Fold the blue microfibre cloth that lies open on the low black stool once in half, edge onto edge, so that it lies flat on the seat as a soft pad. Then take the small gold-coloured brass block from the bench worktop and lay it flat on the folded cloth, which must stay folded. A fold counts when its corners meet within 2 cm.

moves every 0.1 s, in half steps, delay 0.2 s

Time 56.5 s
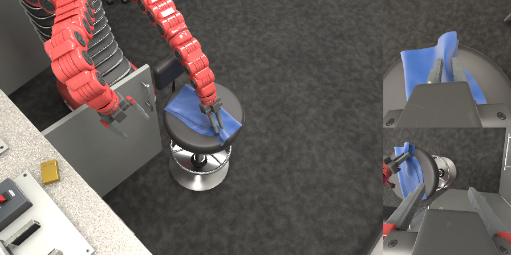C561 R463711369536593505427531440080e423653413 L536775402533585459422500438018e487693465

hold
L500490502
L497484504
L498480502
L498480502
hold
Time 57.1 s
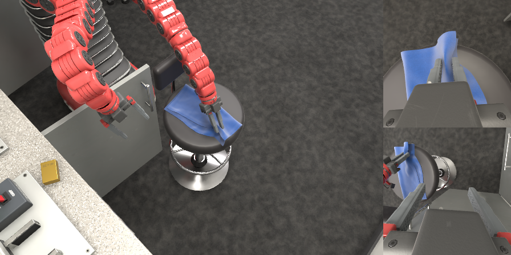C561 R463711369536593505427531440080e423653413 L536774402533585458422500438018e487691465

hold
hold
hold
hold
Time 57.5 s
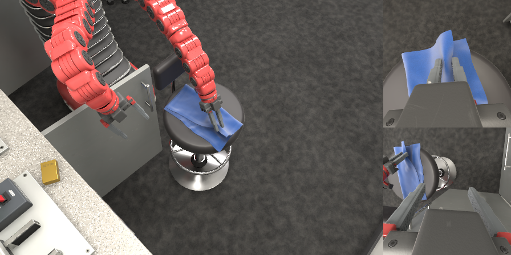C561 R463711369536593505427531440080e423653413 L536772402533585458422500438018e487688464

hold
L502496500
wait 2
L500496502
hold
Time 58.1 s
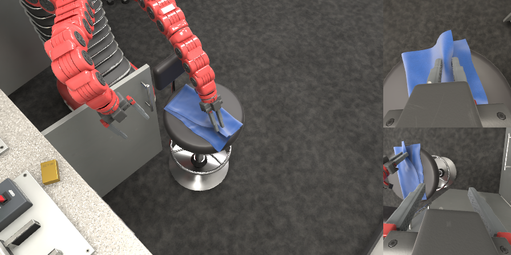C561 R463711369536593505427531440080e423653413 L536772402533585459422500438018e487689465

hold
L500498502498500500497
hold
hold
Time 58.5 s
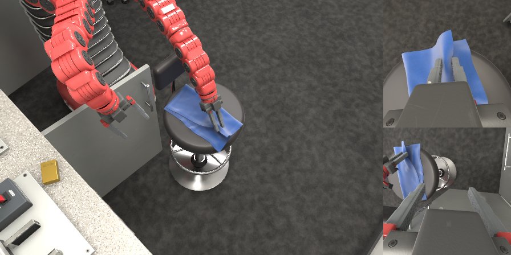C561 R463711369536593505427531440080e423653413 L536772402533585459422500438018e487688465

L500498502500500500497
hold
L500498502500500500497
hold
